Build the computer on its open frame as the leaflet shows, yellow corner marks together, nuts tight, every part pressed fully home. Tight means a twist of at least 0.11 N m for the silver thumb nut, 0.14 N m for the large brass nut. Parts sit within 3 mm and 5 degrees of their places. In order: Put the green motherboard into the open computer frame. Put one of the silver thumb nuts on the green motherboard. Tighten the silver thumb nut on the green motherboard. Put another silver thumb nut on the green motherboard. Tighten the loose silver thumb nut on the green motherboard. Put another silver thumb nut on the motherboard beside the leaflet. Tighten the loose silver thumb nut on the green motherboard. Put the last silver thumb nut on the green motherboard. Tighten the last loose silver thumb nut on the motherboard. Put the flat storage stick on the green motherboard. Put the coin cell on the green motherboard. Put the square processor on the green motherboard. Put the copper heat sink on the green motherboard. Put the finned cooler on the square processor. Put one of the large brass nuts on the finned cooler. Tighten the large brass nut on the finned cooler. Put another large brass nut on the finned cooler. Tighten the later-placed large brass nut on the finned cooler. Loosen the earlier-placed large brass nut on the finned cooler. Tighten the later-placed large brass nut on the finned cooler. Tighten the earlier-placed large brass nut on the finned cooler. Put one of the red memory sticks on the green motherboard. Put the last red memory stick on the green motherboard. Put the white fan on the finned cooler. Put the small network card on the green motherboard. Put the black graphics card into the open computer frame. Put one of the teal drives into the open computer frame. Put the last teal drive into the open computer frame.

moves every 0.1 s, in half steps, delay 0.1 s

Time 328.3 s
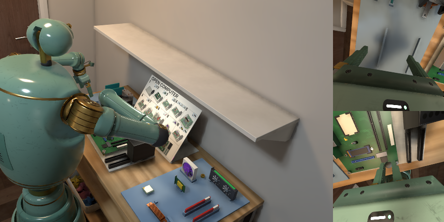C532 R454717528497600498557499418019e512675486 L411713621521597516564499423110e326666602

R487550510
R496548500
R501530497
hold
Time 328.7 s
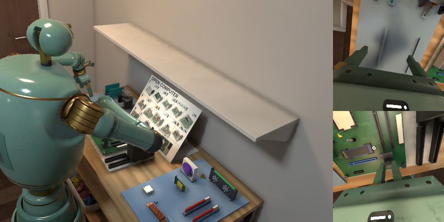C532 R451727530497600498557500418019e506683486 L411713620521597516564499423110e326666602

R499500498
hold
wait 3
R500502500
R500506500
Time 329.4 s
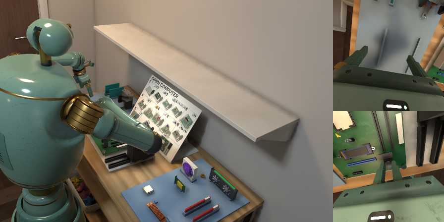C532 R451728530497600498557500418019e506684485 L411713620521597516564499423110e326666602

R499508498
R499506498
R497506499
R497506499
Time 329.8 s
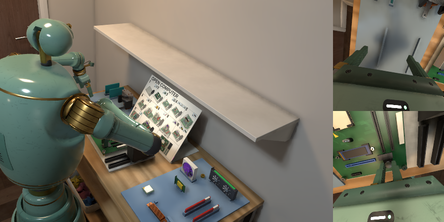C532 R451730529497600498557500418019e506685484 L411713620521597516564499423110e326666602

R499504498
hold
R500500500
hold
hold
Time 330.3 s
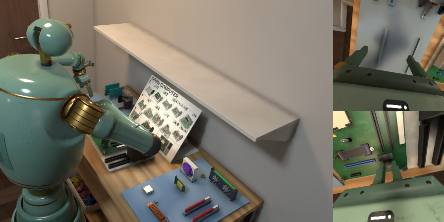C532 R451730529497600498557500418019e505686484 L411713620521596516564499423110e326666602

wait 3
R499500498
hold
R499498498
R499498498
hold
hold
R500502500
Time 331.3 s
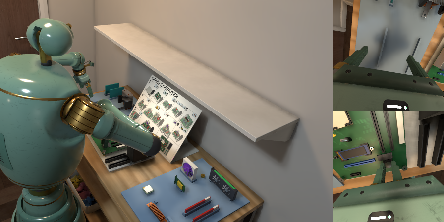C532 R451730529497600498557500418019e505686484 L411713620521596516564499423110e326666602

R500504500
R500504500
R499504498
hold
hold
